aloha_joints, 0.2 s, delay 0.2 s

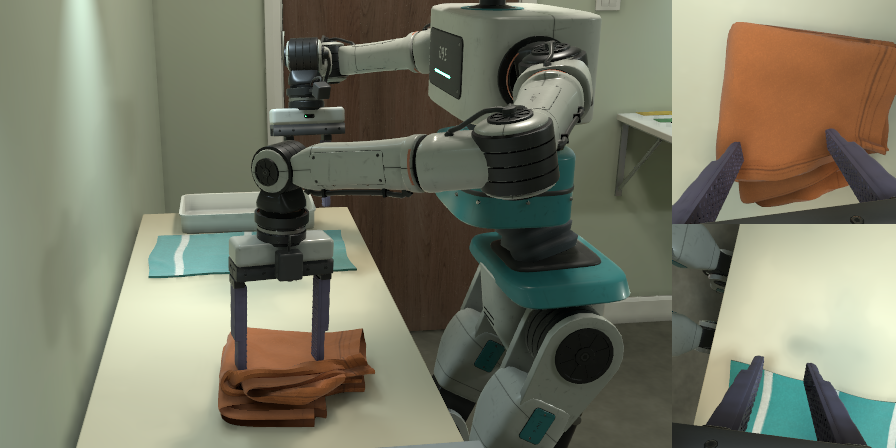R joints 77 43 -76 123 -93 89 -15, 359 -103 912, -1 19 -98, 100 8 1, 47. L joints 77 64 -89 104 -99 80 -38, 447 339 826, 3 1 -100, -98 -21 -3, 95. Torso joints 343. Base. Camera 512 1385 1344, -13 -94 -30, -99 13 0
[1.344, 1.122, -1.550, 1.807, -1.735, 1.394, -0.659, 0.75, 1.339, 0.745, -1.319, 2.155, -1.618, 1.560, -0.266, 0.37, 0.343, 0.000, 0.000, 0.000]

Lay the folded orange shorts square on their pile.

[1.316, 1.138, -1.560, 1.794, -1.751, 1.356, -0.681, 0.75, 1.341, 0.767, -1.318, 2.163, -1.608, 1.572, -0.285, 0.37, 0.343, 0.000, 0.000, 0.000]
